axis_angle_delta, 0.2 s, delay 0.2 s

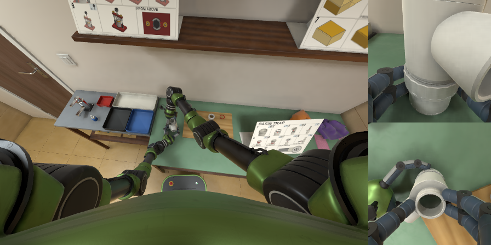R 542 79 937, 0 -1 -100, 89 -45 0, 35, tips 0 -27 146, 12 24 147, -12 26 147. L 538 80 827, 94 -25 -24, -25 -97 0, 53, tips 0 37 145, 12 -36 147, -12 -32 146. Base. Camera 98 0 1764, 46 -1 -89, -2 -100 0

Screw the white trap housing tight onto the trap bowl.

right position: 0.0 0.0 0.0; rotation: 0.00 0.00 -1.00 45.4; gripper: 1.6; thumb: 0.0 2.6 -1.0; index: 0.0 -1.8 -0.6; middle: 0.0 -2.1 -0.7
left position: 0.0 0.0 0.0; rotation: 0.20 0.06 0.98 0.1; gripper: 3.9; thumb: 0.0 -2.5 -0.7; index: 0.0 2.1 -0.4; middle: 0.0 2.1 -0.5
base: 0.0 0.0 0.0
